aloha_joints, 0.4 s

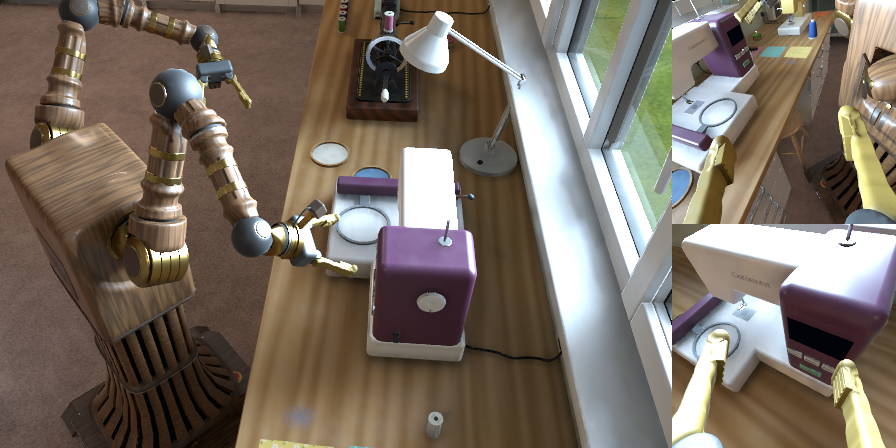R joints 155 -17 -80 142 -82 72 -98, 324 -465 1068, 83 -17 -54, -37 -88 -30, 100. L joints 146 28 27 99 31 -70 75, 406 69 1077, -32 -86 -39, -95 31 8, 100. Torso joints 277. Camera -211 -1086 1954, 45 54 -71, 76 -65 0
[2.554, 0.489, 0.477, 1.722, 0.541, -1.230, 1.306, 1.00, 2.699, -0.302, -1.398, 2.471, -1.436, 1.259, -1.711, 1.00, 0.277]

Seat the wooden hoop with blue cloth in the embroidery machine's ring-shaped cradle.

[2.565, 0.486, 0.477, 1.713, 0.544, -1.243, 1.319, 1.00, 2.707, -0.313, -1.406, 2.457, -1.456, 1.257, -1.682, 1.00, 0.250]
